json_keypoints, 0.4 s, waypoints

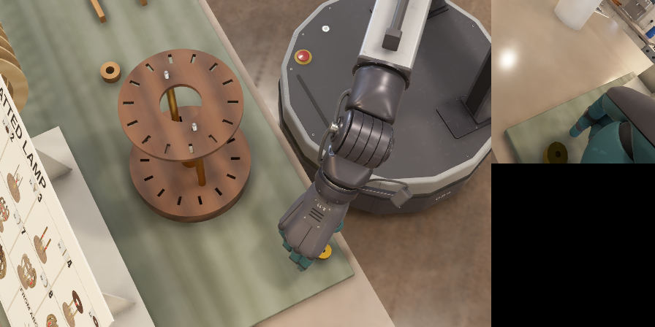R 575 504 948, 0 0 -100, 90 44 0, 22, tips 15 19 122, 15 76 123, 6 36 87, -8 31 78, -18 32 71. Base. Camera 835 809 2163, -17 -37 -91, -90 44 -1
{"arm": {"points": [574.8, 503.7, 1067.6, 556.1, 494.4, 947.5, 594.3, 513.0, 947.7], "thumb": [15.1, 18.6, 122.2], "index": [15.1, 75.7, 122.8], "middle": [6.2, 36.3, 86.8], "ring": [-8.4, 31.2, 78.3], "little": [-18.3, 31.9, 70.6]}, "base": [0.0, 0.0, 0.000]}

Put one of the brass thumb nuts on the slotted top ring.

{"arm": {"points": [559.4, 507.1, 1067.0, 539.9, 498.2, 947.0, 578.3, 516.9, 947.0], "thumb": [15.4, 19.0, 122.2], "index": [14.6, 76.0, 123.0], "middle": [6.9, 36.5, 86.9], "ring": [-8.5, 31.4, 77.4], "little": [-18.1, 32.2, 71.1]}}
